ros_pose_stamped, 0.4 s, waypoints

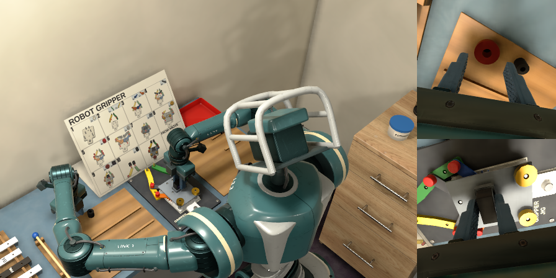R 421 -3 66, 0 0 -100, -100 0 0, 24. L 531 345 61, -1 0 -100, 30 -96 0, 52. Base. Camera -429 694 1386, 51 -49 -71, -67 -74 3
right_pose: {position: {x: 0.4212, y: -0.0034, z: 0.0663}, orientation: {x: 0.707, y: -0.707, z: 0.002, w: 0.000}}
right_gripper: {position: 0.0242}
left_pose: {position: {x: 0.5313, y: 0.3454, z: 0.0608}, orientation: {x: -0.989, y: -0.150, z: 0.004, w: 0.000}}
left_gripper: {position: 0.0523}
base: {forward: 0.0000, left: 0.0000, turn_left: 0.000}

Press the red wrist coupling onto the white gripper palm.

right_pose: {position: {x: 0.4196, y: -0.0092, z: 0.0944}, orientation: {x: 0.709, y: -0.706, z: 0.001, w: 0.000}}
right_gripper: {position: 0.0341}
left_pose: {position: {x: 0.5373, y: 0.3457, z: 0.0475}, orientation: {x: -0.990, y: -0.138, z: 0.000, w: 0.000}}
base: {forward: 0.0000, left: 0.0001, turn_left: 0.000}
